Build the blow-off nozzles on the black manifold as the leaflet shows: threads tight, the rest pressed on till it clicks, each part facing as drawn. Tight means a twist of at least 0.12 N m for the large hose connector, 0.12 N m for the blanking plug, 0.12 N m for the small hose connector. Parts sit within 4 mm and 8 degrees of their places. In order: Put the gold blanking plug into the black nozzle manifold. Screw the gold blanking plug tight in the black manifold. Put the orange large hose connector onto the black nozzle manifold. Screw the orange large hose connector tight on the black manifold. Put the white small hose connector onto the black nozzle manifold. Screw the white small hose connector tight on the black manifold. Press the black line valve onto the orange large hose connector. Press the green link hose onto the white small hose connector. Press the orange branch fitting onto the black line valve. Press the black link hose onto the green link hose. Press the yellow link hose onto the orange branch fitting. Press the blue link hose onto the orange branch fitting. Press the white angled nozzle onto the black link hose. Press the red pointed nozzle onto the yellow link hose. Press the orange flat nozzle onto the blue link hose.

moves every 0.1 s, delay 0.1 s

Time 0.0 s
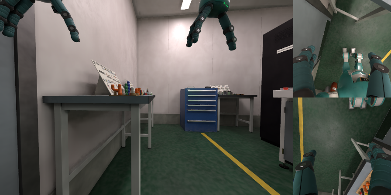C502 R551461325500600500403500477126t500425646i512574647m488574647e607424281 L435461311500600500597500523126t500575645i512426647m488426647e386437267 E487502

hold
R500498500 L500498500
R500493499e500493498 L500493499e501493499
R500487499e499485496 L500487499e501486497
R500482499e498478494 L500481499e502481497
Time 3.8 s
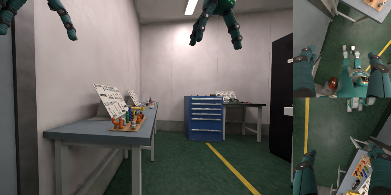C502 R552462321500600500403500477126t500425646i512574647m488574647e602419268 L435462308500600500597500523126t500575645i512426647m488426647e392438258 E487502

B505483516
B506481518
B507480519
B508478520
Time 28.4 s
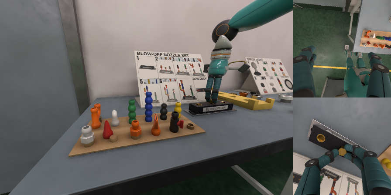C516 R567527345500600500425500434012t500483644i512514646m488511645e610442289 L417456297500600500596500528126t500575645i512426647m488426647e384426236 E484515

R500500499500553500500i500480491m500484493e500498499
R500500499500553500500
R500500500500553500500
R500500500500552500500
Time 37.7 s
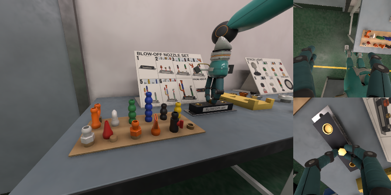C515 R567527345500600500535500594012t500483645i512513646m488510646e606438290 L417456297500600500596500528126t500575645i512426647m488426647e384426237 E484515

R499500500500552500500
R499500500500551500500
R499500501500551500500e497497500
R500500501500551500500
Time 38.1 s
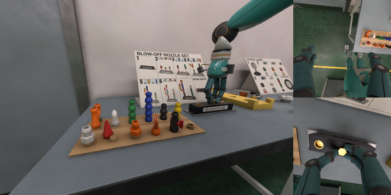C515 R567527345500600500591500542012t500483645i512513646m488510646e605436290 L417456297500600500596500528126t500575645i512426647m488426647e384426237 E484515

R500500501500551500500
R500500501500552500500
R500500501500552500500
R500500501500540500500i500480491m500485493
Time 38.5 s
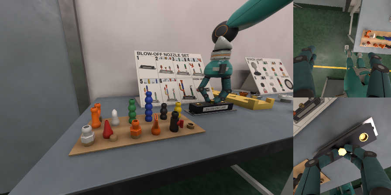C515 R567527345500600500594500465012t500483645i512513646m488510646e603433290 L417456297500600500596500528126t500575645i512426647m488426647e384426237 E484515

R500499501500519500500
hold
hold
R501500500500498500500t500517492i500485493m500489495
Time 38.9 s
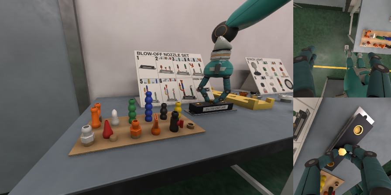C515 R567527345500600500581500442012t500483645i512513646m488510646e601432290 L417456297500600500596500528126t500575645i512426647m488426647e384426237 E484515

R501499500500496500500t500506498i500495498m500496499
R500499501500494500500t500499500i500501500m500501500
R500499501500492500500t500498500i500502500m500502500
R500499501500488500500t500497500i500503500m500503500
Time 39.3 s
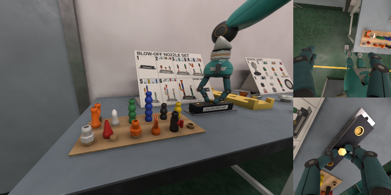C515 R567527345500600500585500447015t500481645i512515646m488512646e601432290 L417456297500600500596500528126t500575645i512426647m488426647e384426237 E484515

R500499501500481500500t500496500i500503500m500504500
R500500501500466500500t500489500i500513500m500516500
R500500500500452500500t500492500i500511500m500518499
R500500500500447500500m500517499
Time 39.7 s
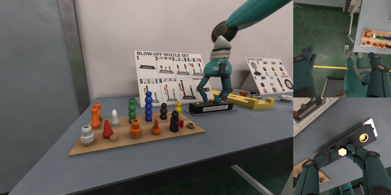C515 R567527345500600500599500486029t500475645i512522646m488520646e602433290 L417456297500600500596500528126t500575645i512426647m488426647e384426237 E484515

R500501500500446500500m500506500
R501500500500445500500m500499501
R500500499500445500500
R500500500500446500500
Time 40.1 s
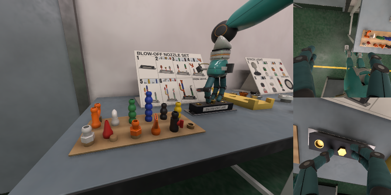C515 R567527345500600500577500563040t500471645i512528646m488530646e605436290 L417456297500600500596500528126t500575645i512426647m488426647e384426237 E484515

R500500500500446500500
R500500500500446500500
R500500499500446500500
R500500500500446500500e506508500
